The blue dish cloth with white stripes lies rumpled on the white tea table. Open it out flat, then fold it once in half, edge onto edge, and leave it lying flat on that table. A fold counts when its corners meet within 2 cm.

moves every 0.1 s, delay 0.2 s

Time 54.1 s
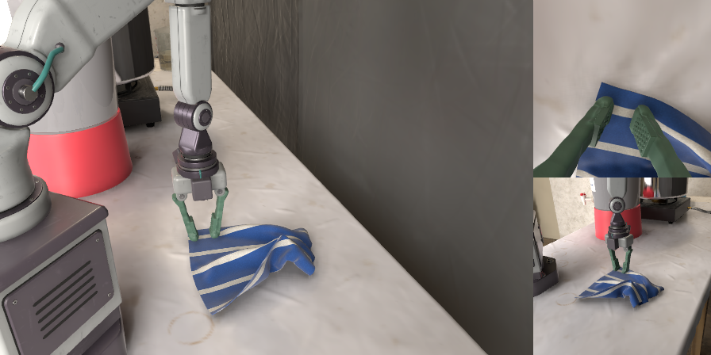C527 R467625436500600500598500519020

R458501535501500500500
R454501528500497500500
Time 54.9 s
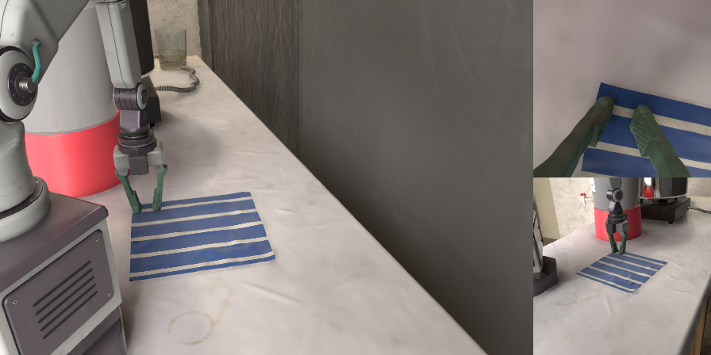C527 R439625454500600500598500521020

R500496500
R499491500501499500508
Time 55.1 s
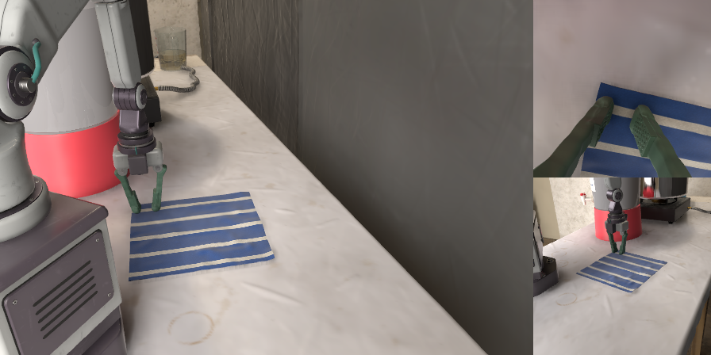C527 R439625454500600500598500521020

R491493500
R484498501500500500510
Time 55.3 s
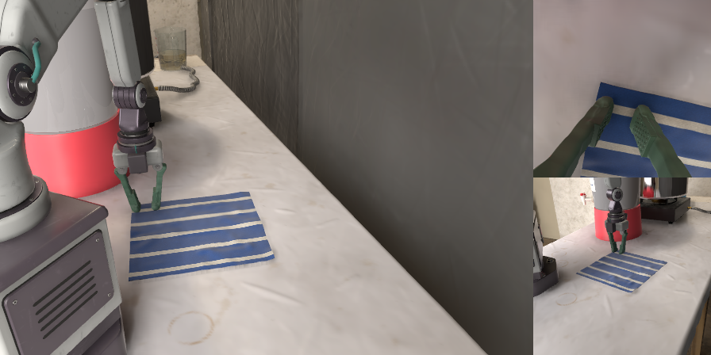C527 R439623454500600500598500521020

R485505502
R491509501
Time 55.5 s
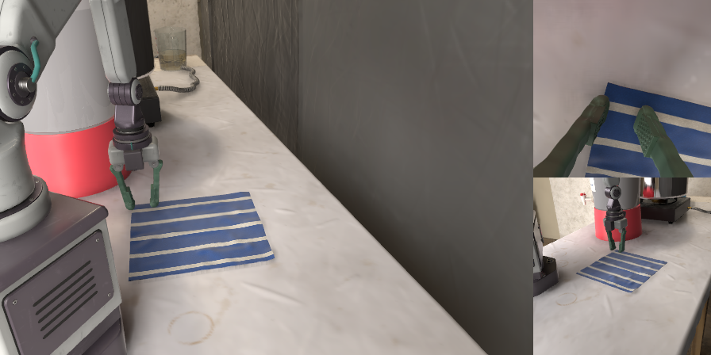C527 R435623455500600500598500521030

R496507500
R499503500500499500492
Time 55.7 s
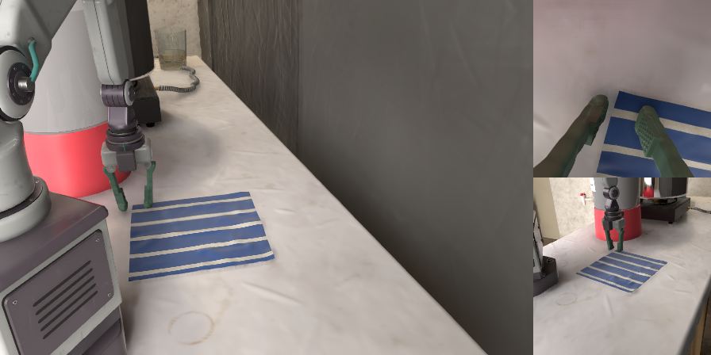C527 R433625455500600500598500521030

R502502501
R503502501500500501488
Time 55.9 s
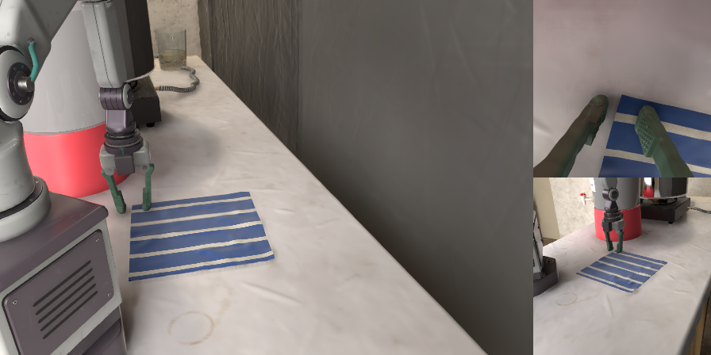C527 R433625455500600500598500522027

R504502501
R505502501500500500492
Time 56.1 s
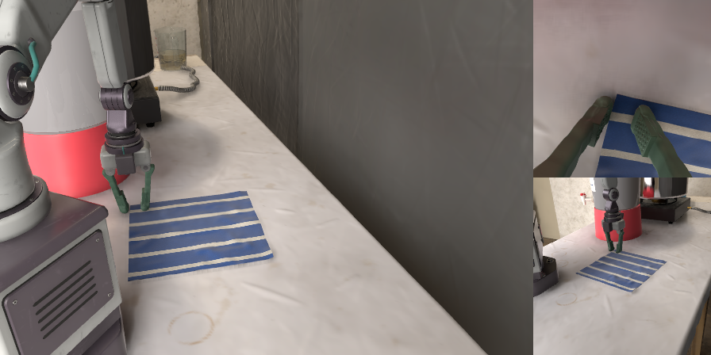C527 R434625455500600500598500522015

R505502501
R504501501
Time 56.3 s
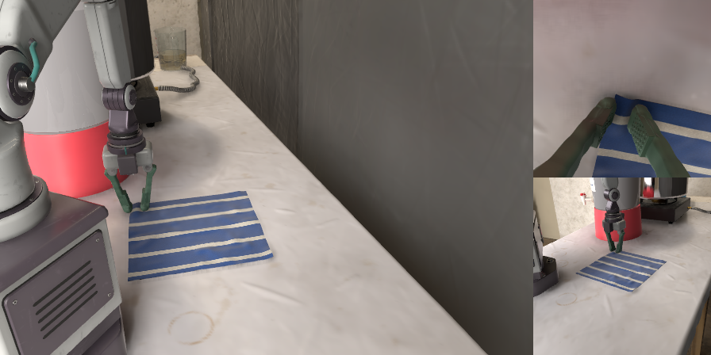C527 R435626455500600500598500522007

R504502501
R504502501
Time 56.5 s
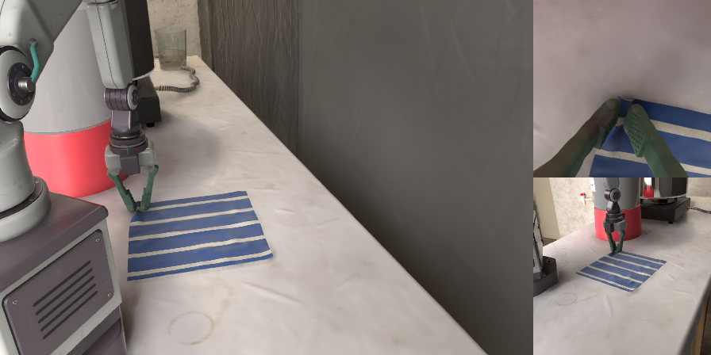C527 R436626455500600500598500522006

R503502500500500500495
R502500499
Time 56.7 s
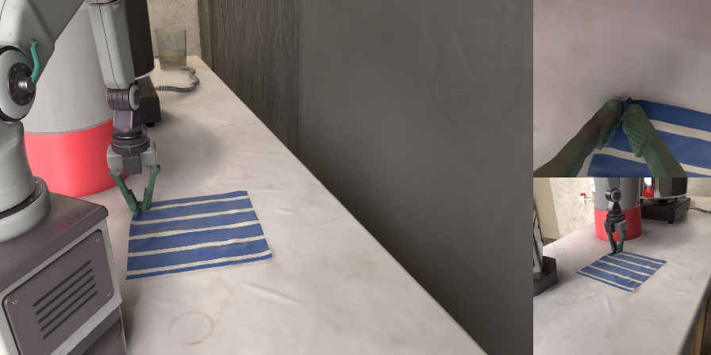C527 R436626456500600500598500522004

R503493498
R506485497500502500500
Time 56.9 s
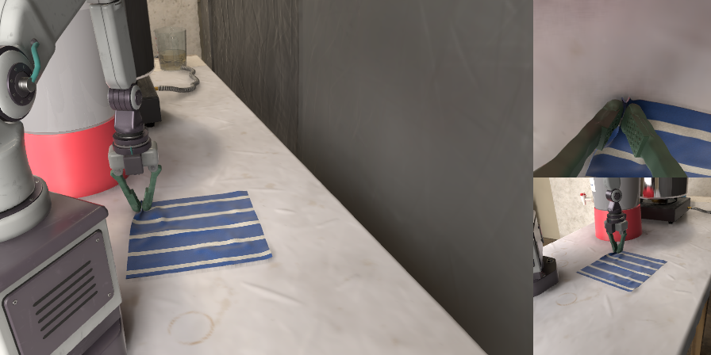C527 R437626456500600500598500522002

R511483494500508500500
R516485491499514500500
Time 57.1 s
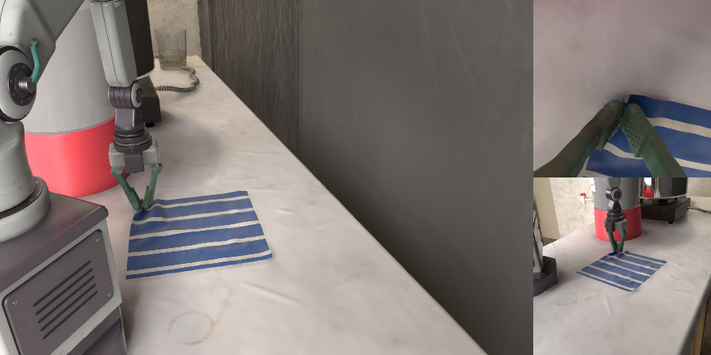C527 R438622455500600501598500521002

R520488490499517500500
R523489489500518500500
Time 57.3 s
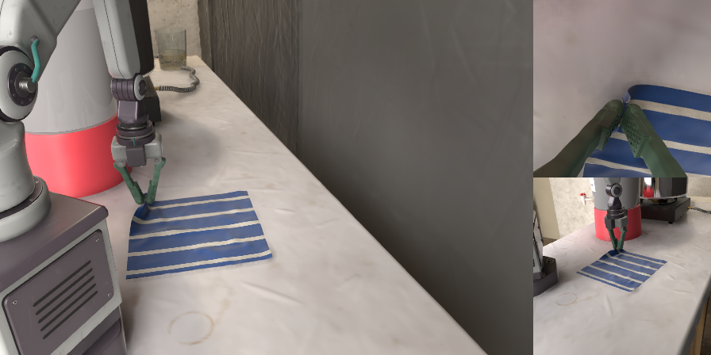C527 R441619453500600500599500511002

R529491488500518500500
R535493488500517500500
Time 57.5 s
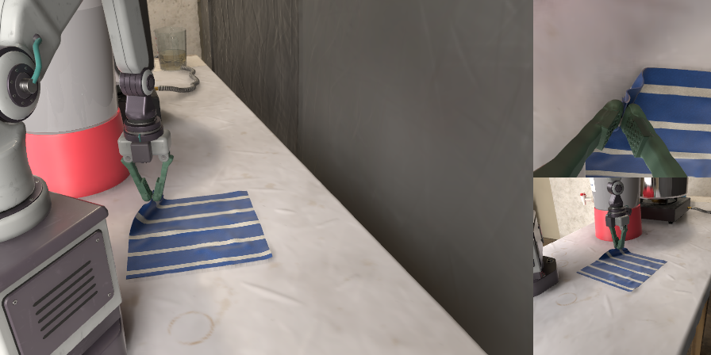C527 R446617451500600500600500497002

R539496489500517500500
R543497490500517500500
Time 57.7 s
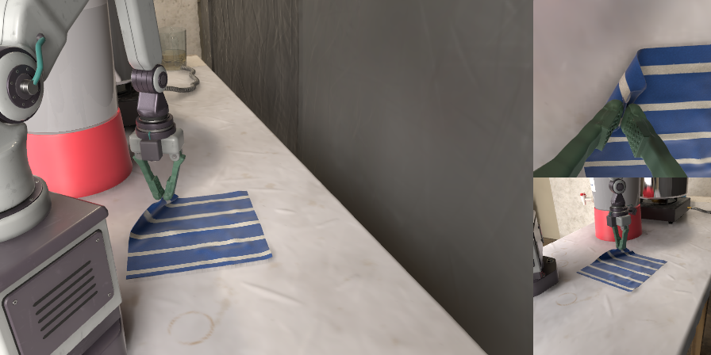C527 R454615448499600500599501484002

R546498493500511499500
R547499497499505499500
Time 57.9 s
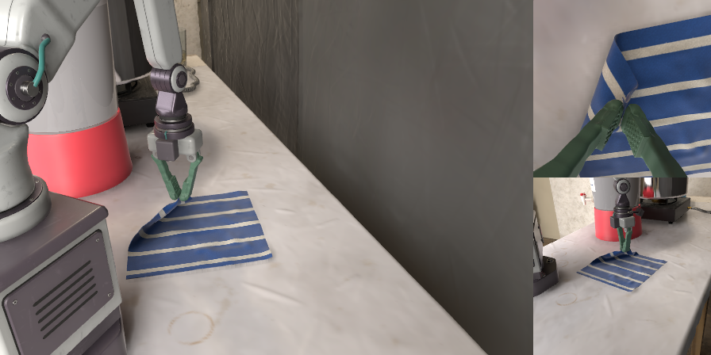C527 R463614446499600501596501471002

R544500503499499499500
R538501509500493499500
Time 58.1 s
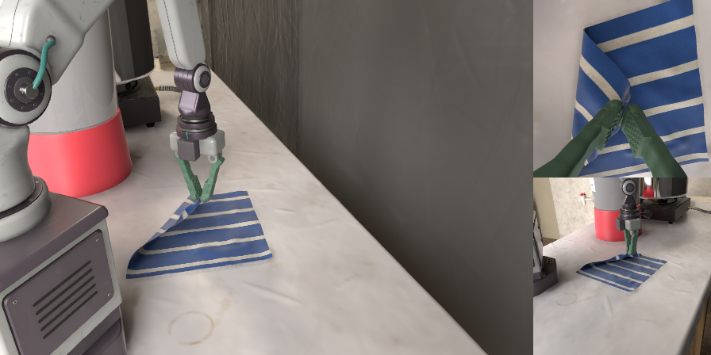C527 R474614446499600500595501467002

R529502516500488499500
R521503520500484500500
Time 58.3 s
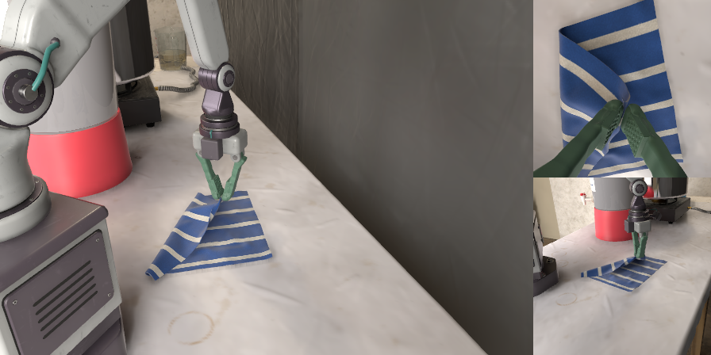C527 R482614447500600500596500472002

R516503523501482500500
R512503524501483500500
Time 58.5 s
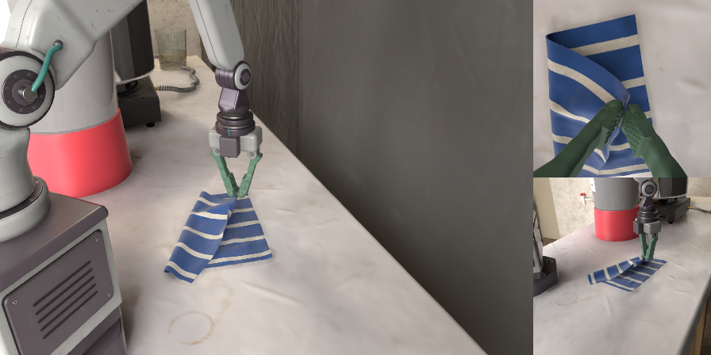C527 R487615452499600499599500483002

R508504525501483499500
R505505525501483499500
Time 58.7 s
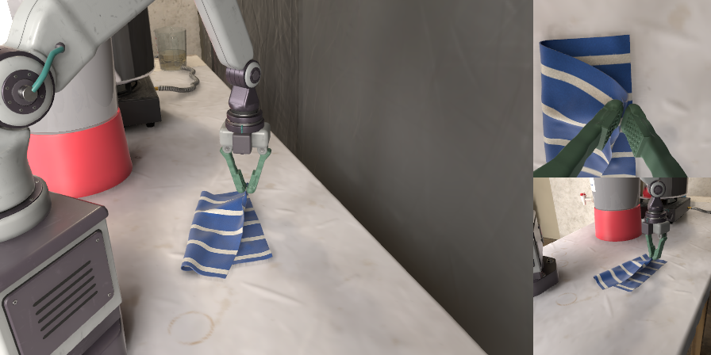C527 R490616457499600500600501496002

R503505523500484500500
R502504519500487500500
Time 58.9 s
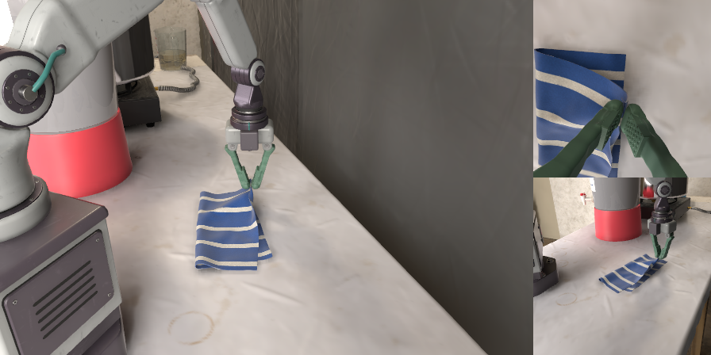C527 R491617462500600500600500509002

R501502511501492500500
hold
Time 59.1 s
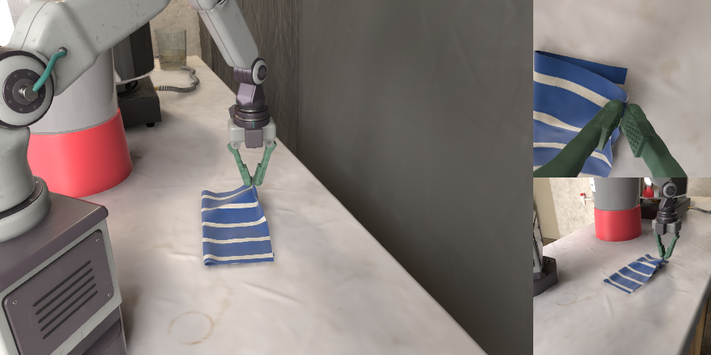C527 R491618467500600499598500519002

hold
R500500500
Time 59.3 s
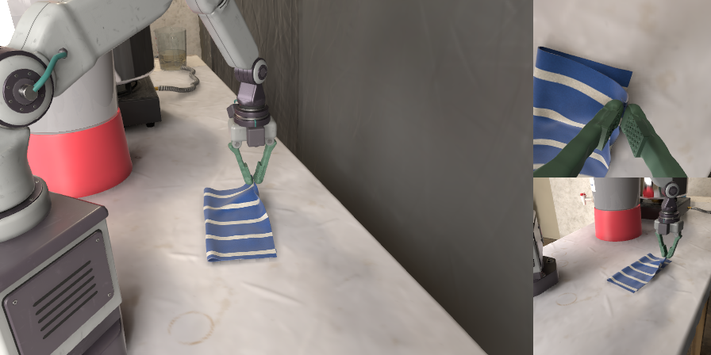C527 R491618468500600500597500522002

hold
hold
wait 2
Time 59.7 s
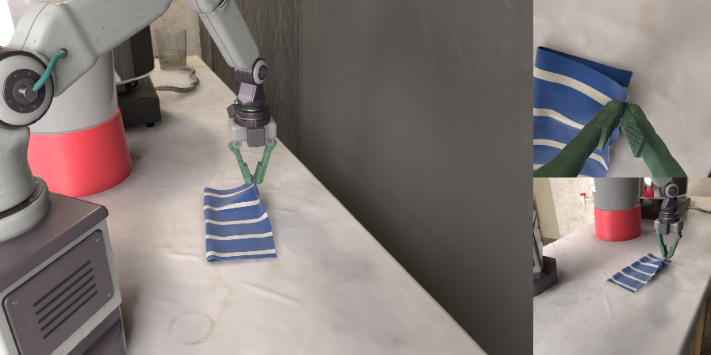C527 R491618468500600500598500522002

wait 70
R493505504
R487511509
R485514511
R487512510500500500518
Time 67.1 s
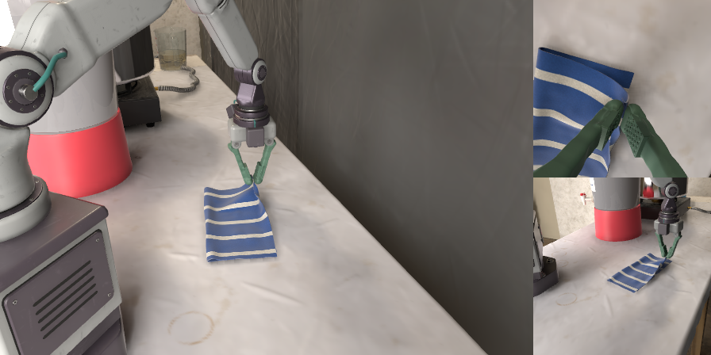C527 R489619469500600500598500522002

R492506505
R497498502500500500515
